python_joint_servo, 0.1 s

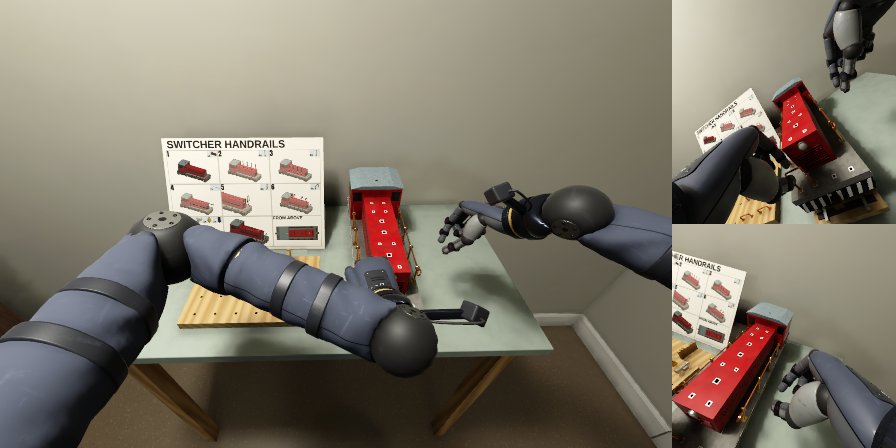R joints 71 71 -71 117 -111 50 -122, 535 -231 977, 4 42 -90, 100 0 5, 4, tips 15 32 125, 16 60 125, 6 43 74, -10 40 66, -21 39 59. L joints 83 1 -99 115 28 -112 115, 451 -82 936, 36 -1 -93, -93 -12 -35, 2, tips 15 -34 125, 16 -59 125, 6 -44 74, -10 -40 66, -22 -39 60. Torso joints 656. Base. Camera 135 -2 1376, 76 -2 -65, -2 -100 0
right.servo_j([1.240, 1.244, -1.233, 2.050, -1.932, 0.877, -2.124])
right.gripper.move(0.004)
right.move_thumb(0.015, 0.032, 0.125)
right.move_index(0.016, 0.060, 0.125)
right.move_middle(0.006, 0.043, 0.074)
right.move_ring(-0.010, 0.040, 0.066)
right.move_little(-0.021, 0.039, 0.059)
left.servo_j([1.450, 0.015, -1.730, 2.010, 0.480, -1.946, 2.005])
left.gripper.move(0.002)
left.move_thumb(0.015, -0.034, 0.125)
left.move_index(0.016, -0.059, 0.125)
left.move_middle(0.006, -0.044, 0.074)
left.move_ring(-0.010, -0.040, 0.066)
left.move_little(-0.022, -0.039, 0.060)
torso.move(0.656)
base.move(0.000, 0.000, 0.000)

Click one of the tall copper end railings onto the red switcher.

right.servo_j([1.238, 1.244, -1.234, 2.050, -1.935, 0.874, -2.123])
right.move_thumb(0.015, 0.032, 0.124)
right.move_index(0.015, 0.060, 0.125)
right.move_middle(0.006, 0.044, 0.074)
right.move_ring(-0.010, 0.040, 0.067)
left.servo_j([1.456, 0.037, -1.665, 1.993, 0.585, -1.923, 1.958])
left.move_ring(-0.010, -0.040, 0.065)
torso.move(0.657)
